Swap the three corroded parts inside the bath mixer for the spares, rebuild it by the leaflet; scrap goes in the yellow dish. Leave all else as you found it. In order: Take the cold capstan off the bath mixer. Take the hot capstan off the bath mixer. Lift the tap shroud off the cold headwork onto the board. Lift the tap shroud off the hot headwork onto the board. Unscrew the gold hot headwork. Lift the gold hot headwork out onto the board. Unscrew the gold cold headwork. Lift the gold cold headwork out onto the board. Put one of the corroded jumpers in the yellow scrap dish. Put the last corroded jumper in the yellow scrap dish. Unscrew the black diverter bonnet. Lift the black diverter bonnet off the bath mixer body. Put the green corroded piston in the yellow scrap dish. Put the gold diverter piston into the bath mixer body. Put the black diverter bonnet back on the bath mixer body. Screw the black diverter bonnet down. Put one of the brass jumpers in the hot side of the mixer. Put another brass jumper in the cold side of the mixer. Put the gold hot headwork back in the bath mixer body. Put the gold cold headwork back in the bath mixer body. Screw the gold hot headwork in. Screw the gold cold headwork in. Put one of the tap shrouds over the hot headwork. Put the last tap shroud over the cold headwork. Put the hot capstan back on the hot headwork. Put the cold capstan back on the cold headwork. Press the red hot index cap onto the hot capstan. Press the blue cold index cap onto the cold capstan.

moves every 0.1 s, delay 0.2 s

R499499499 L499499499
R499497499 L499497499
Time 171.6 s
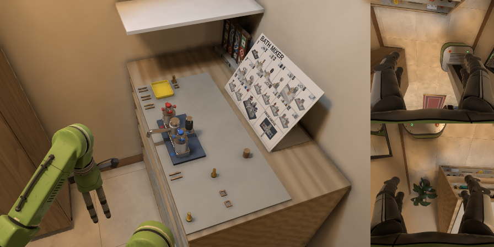C546 R486698300500600500460500592126t518426647i518574647m482574647r482426647e448663238 L434698363500600500540500408126t518574647i518426647m482426647r482574647e394662303

R500491499e500492500 L500491498e500492500
R500484498e500485500 L500483498e500485500
R499477498e500478500 L499476499e501480501
R499473498e500475500 L499473499e501478502
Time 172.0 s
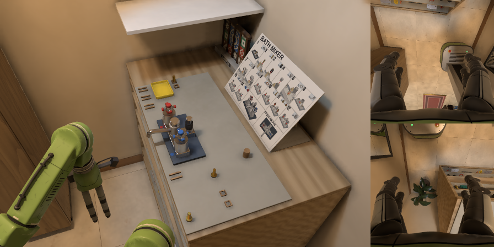C546 R486694300500600500460500592126t518426647i518574647m482574647r482426647e448659239 L434694363500600500540500408126t518574647i518426647m482426647r482574647e394658303

R499474499e501476501 L500475499e501477501
R500476499e501477501 L499476499e500478501
R500478499e500478500 L499477499e500478500
R500478499e500478500 L500478498e500478500
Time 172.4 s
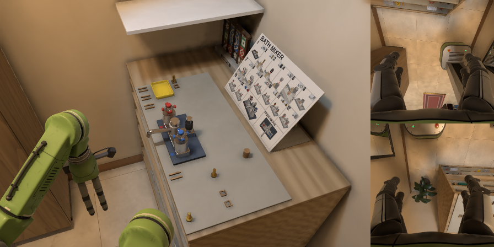C546 R486683300500600500460500592126t518426647i518574647m482574647r482426647e449649239 L434683364500600500540500408126t518574647i518426647m482426647r482574647e394649303

R499477498e500478500 L500478498e500479500
R499477498e500479500 L499477498e500479500
R499481498e500482500 L499480499e500479499
R499489499e500489500 L499489499e500486499
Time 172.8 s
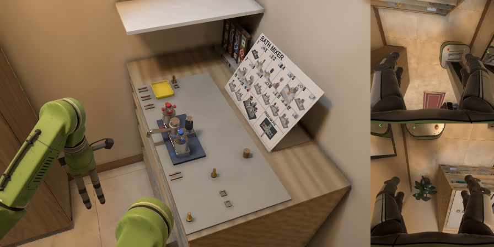C546 R486674300500600500460500592126t518426647i518574647m482574647r482426647e448639239 L434674363500600500540500408126t518574647i518426647m482426647r482574647e394639303

hold
hold
hold
hold
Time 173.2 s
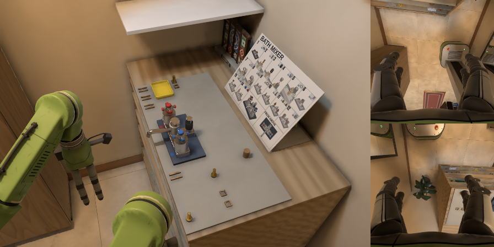C546 R485671300500600500460500592126t518426647i518574647m482574647r482426647e448636239 L434671364500600500540500408126t518574647i518426647m482426647r482574647e394636303

hold
R502500494t500505500i500495500m500495500r500505500 L503498494500506500500t500495500i500505500m500505500r500495500
R506501489t500510500i500490500m500490500r500510500 L508498490500514500500t500489500i500511500m500511500r500489500
R513503482t500511500i500489500m500489500r500511500e502498489 L515499484500525500500t500488500i500512500m500512500r500488500
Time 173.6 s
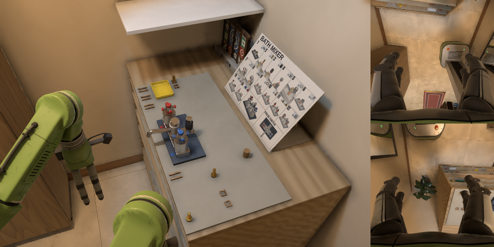C546 R486671300500600500460500592126t518427647i518572647m482572647r482428647e449636238 L434671363500600500537500407126t518573647i518427647m482427647r482573647e394636303

R519505476t500510500i500489500m500489500r500511500e503496485 L520501479500536500500t500491500i500511500m500511500r500489500
R524506470t500507500i500489500m500489500r500511500e503496483 L526502474500545499500t500494500i500511500m500511500r500489500
R526508468t500505500i500489500m500489500r500511500e503495482 L530502471500551499500t500495500i500511500m500511500r500489500
R523508472t500505500i500489500m500489500r500511500e503498485 L532501470500554500500t500495500i500511500m500511500r500489500
